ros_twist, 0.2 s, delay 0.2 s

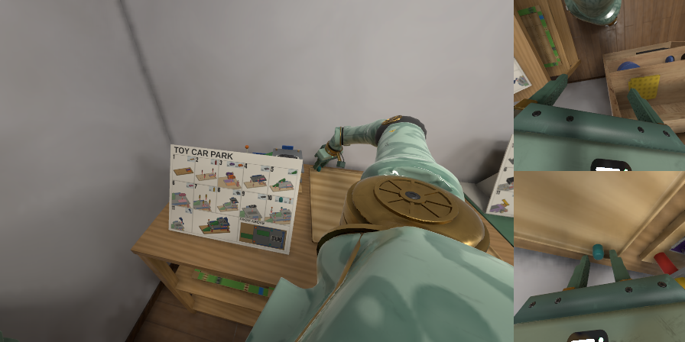R 293 -805 32, 30 -17 -94, 49 87 0, 36. L 387 138 263, -1 -1 -100, -1 100 -1, 110. Base. Head -54 39. Camera 142 -70 544, 46 -63 -62, -81 -59 0

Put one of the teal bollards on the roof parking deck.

right_twist: {linear: {x: -0.002, y: -0.004, z: 0.002}, angular: {x: 0.00, y: 0.00, z: 0.00}}
right_gripper: {position: 0.000}
left_twist: {linear: {x: 0.000, y: 0.000, z: 0.000}, angular: {x: 0.00, y: 0.00, z: 0.00}}
left_gripper: {position: 0.110}
cmd_vel: {linear: {x: 0.000, y: 0.000}, angular: {z: 0.00}}
head: {pan: 0.00, tilt: 0.00}
